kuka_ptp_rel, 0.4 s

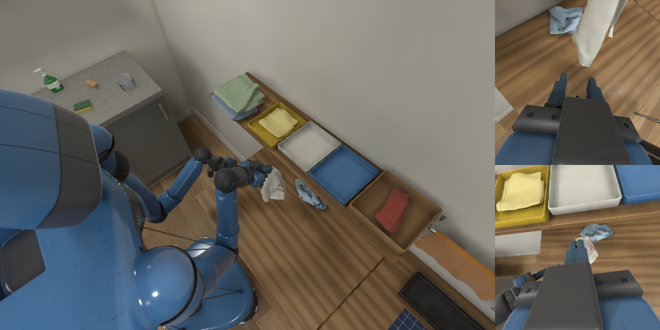R joints -35 20 139 -26 -110 11, 508 -27 359, 78 5 -62, 7 -100 1, 2. L joints 2 -6 128 36 -89 -43, 471 99 162, 46 -58 -67, -78 -63 0, 40. Torso joints 658. Base. Camera 205 -392 1138, 28 47 -84, 78 -62 -9

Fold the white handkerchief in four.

R: GRIP(0.0)
